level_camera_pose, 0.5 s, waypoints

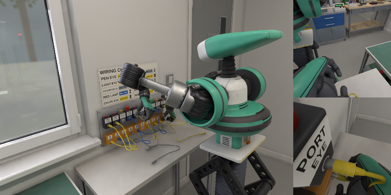R 119 579 1364, -53 83 15, 72 36 59, 14, tips 18 26 107, 17 66 108, 6 43 73, -10 41 64, -21 39 59. L -56 387 929, -45 84 -29, -65 -9 75, 13, tips 18 -27 106, 17 -67 107, 7 -43 74, -10 -40 66, -21 -39 59. Base. Camera 666, -1 27 96, 100 5 0
R530645591447583515572536559014t500500500i500500500m500500500r500500500l500500500 L486597482455584471435491575013t500500500i500500500m500500500r500500500l500500500 B500500500

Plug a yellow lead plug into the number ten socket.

R529645592447584514572535560011t499502499i500499500m500500501r500499502 Li500500501m500499499l499499499
